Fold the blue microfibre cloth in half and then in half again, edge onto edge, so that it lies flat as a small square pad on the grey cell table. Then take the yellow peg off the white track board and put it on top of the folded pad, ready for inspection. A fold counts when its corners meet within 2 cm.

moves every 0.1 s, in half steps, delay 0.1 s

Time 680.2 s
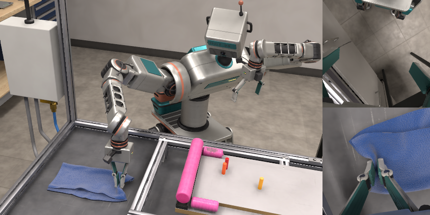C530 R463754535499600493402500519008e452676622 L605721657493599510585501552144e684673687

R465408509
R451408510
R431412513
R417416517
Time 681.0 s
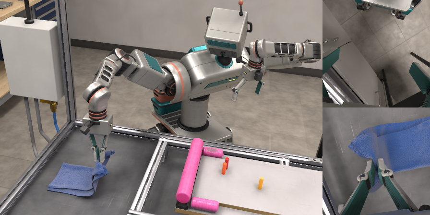C530 R442726539500600493402501519008e454668627 L605721657493599510585501552144e683673688

R421520516
hold
hold
hold
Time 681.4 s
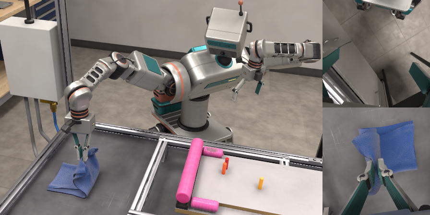C530 R427728542500600493402501519008e451671627 L605721657493599510585501552144e684673688

hold
hold
R500500500
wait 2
R477536509e477524509
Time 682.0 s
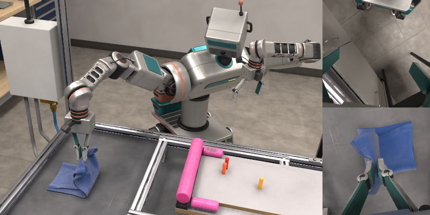C530 R427728542499600493402500519008e451671627 L605721657493599510585501552144e683673688

R458572518e458542518
R450600519
R461600513
R479586509
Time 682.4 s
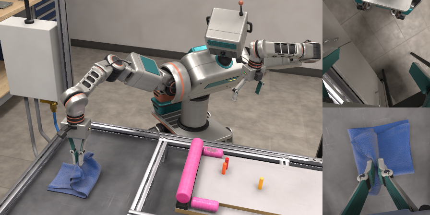C530 R422738544500600493402501519008e446677629 L605721657493599510585501552144e684673688

R488574504
R494550501
hold
hold
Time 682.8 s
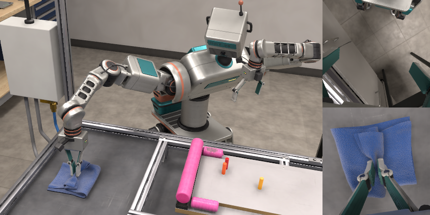C530 R419751545499600493402501519008e442683631 L605721657493599510585501552144e683673688

hold
hold
R494502501
R486500504502500500516
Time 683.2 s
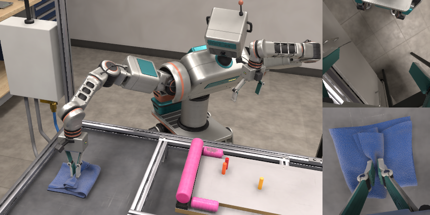C530 R419752545499600493402500519008e441683631 L605721657493599510585501552144e683673688

R480500505
R480500505500500500540
R482498504
R480496505
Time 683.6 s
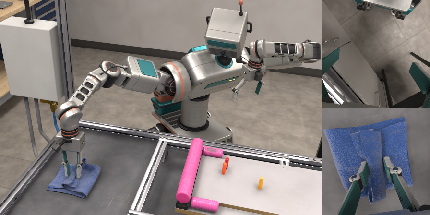C530 R416752546499600494402501519046e442684630 L605721657493599510585501552144e683673688

R472494506
R465492507
R463486509
R465476509
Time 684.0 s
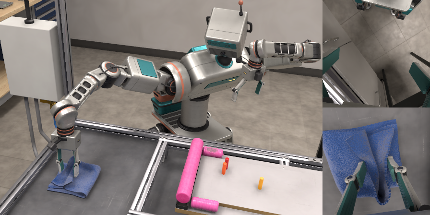C530 R411751547499600493402501519048e441684630 L605721657493599510585501552144e683673688

R476458505
R492442501
R520432495
R537432491
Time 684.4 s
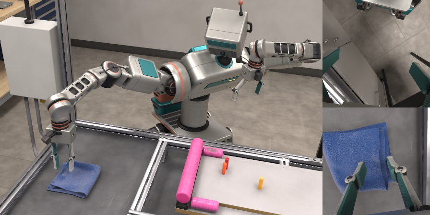C530 R407743548499600493402501519048e443683629 L605721657493599510585501552144e683673688

R535450491
hold
hold
hold
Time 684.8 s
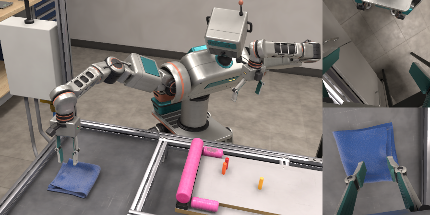C530 R412735546499600493402500519048e446677628 L605721657493599510585501552144e683673688

hold
R483520508505500495500
R467542512509500491500
R461564513511500491500
R469570508
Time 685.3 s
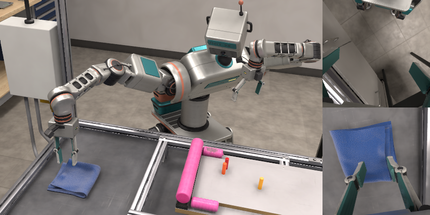C530 R410738547501600496402502519048e447680625 L605721657493599510585501552144e683673688

R481564507504500497500
R490554503
R496544501
R500534498
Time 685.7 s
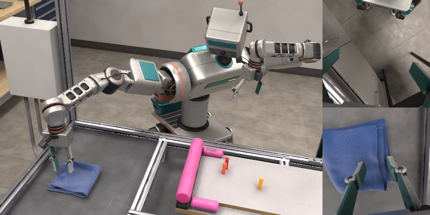C530 R406749549504600499402505520048e446688622 L605721657493599510585501552144e683673688

R500520498
hold
hold
R500502500
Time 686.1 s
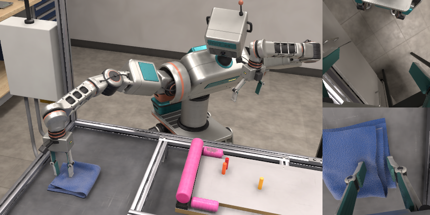C530 R406753548504600499402504520048e445689622 L605721657493599510585501552144e683673688

hold
hold
hold
R504502499500500500490
R510502499500500500490
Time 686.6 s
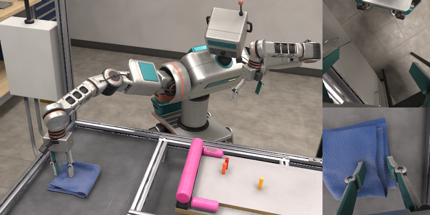C530 R406754549504600499402504519048e445689623 L605721657493599510585501552144e683673688

R514502496500500500490
R516502496500500500490
R516502496500500502490
R516502496500500500490
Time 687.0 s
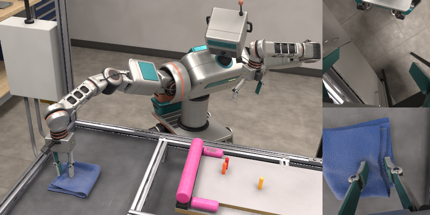C530 R408754548504600499402504519032e444688623 L605721657493599510585501552144e683673688

R516500496500500500490
R516502496500500500490
R510502497500500500491
R506500499500500500492
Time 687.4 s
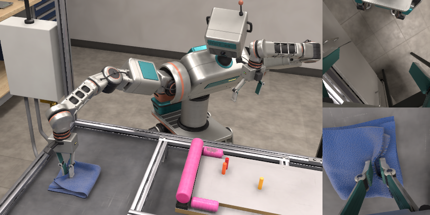C530 R411754547504600499402504519012e444687624 L605721657493599510585501552144e683673688

R500494500500500500495
R498488500500500500495
R496480499
R496478499
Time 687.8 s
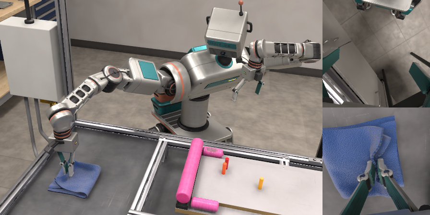C530 R411752547504600499402504519007e444686625 L605721657493599510585501552144e683673688

R496484499
hold
hold
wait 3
R498486500
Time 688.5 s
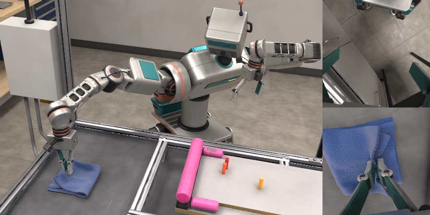C530 R411750547504600499402504519007e445686624 L605721657493599510585501552144e683673688

R496476499500498500500
R492472497500496500500
R485482496500492500500
R483502496
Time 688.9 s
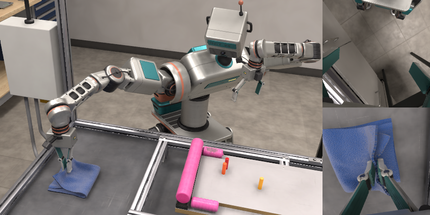C530 R410747547504600499402504518007e447685622 L605721657493599510585501552144e683673688

R483518496500494500500
R486528498
R490526497
R494520499
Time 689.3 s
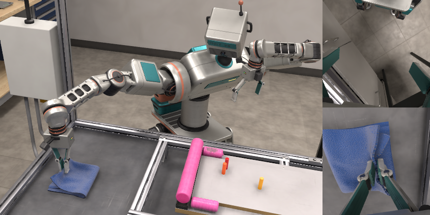C530 R407748546504600499401504515007e448688619 L605721657493599510585501552144e683673688

hold
hold
hold
hold
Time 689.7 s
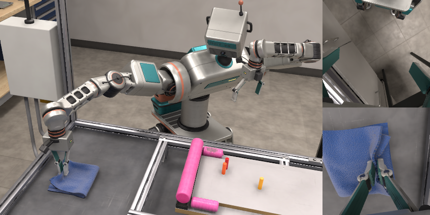C530 R407751546504600499401504515007e448689619 L605721657493599510585501552144e683673688

R494500501501500504517
R488498502499498508540
R484496502500498512500
R484494502500498512500
R480490503498500514500e486488520
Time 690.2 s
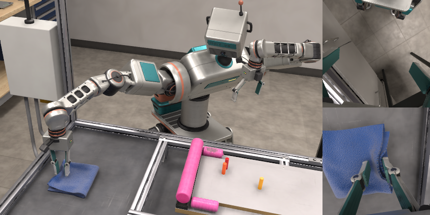C530 R405750547499600499401500514041e447688620 L605721657493599510585501552144e683673688

R478484501496500515500
R484472500494500515500
R497460496496500513500
R513450494497500506500
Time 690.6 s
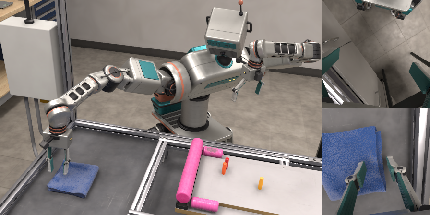C530 R402747547491600496401492514047e445685624 L605721657493599510585501552144e683673688

R527444490
R541444487497500496500
R550446483497500492500
R539462487
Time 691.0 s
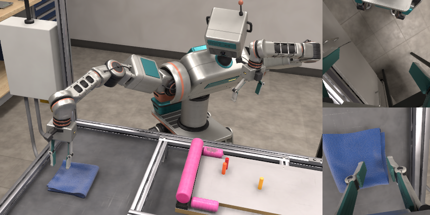C530 R406738545490599495401491515047e447680625 L605721657493599510585501552144e683673688

hold
hold
R502500500
hold
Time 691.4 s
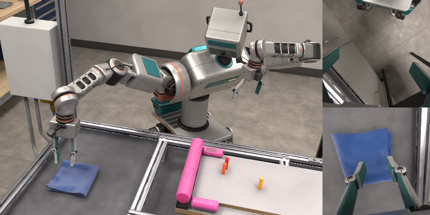C530 R410734544492600494401493515047e449677624 L605721657493599510585501552144e683673688

hold
R541484493497494496500
R583468483493486493497
R618452474489482491500
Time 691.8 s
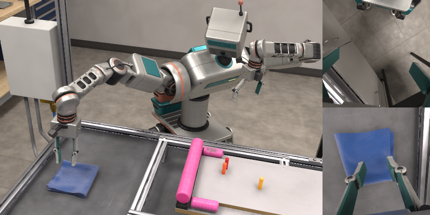C530 R413734543493600493401494513047e449677625 L605721657493599510585500552144e684673688

R626448473489480491500
R626452473489480491500
R626454475489480491500
R628452477487480492500e502480518
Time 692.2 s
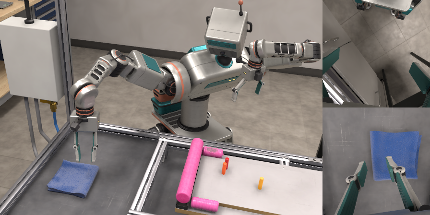C530 R434725538499599487400499502044e450670629 L605721657493599510585500552144e683673688

R629452481487478492497e502484514
R629456481487478490500e505486509
R630456479487478490496e510484503
R630458479487478490500
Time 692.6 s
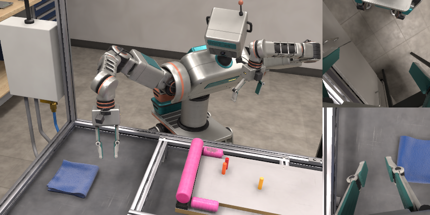C530 R456717535505598479401503489040e451666632 L605721657493599510585500552144e683673688

R630458479487478492500
R630462479487478492500
R632464477485478492497
R632466477485478490500
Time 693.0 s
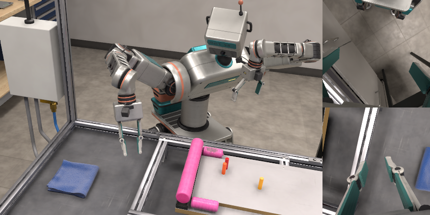C530 R479710531512596473403505476038e455663631 L605721657493599510585500552144e683673688

R630466477485478490500
R632470477485476490500
R634476476485476490496
R636482474485474490500
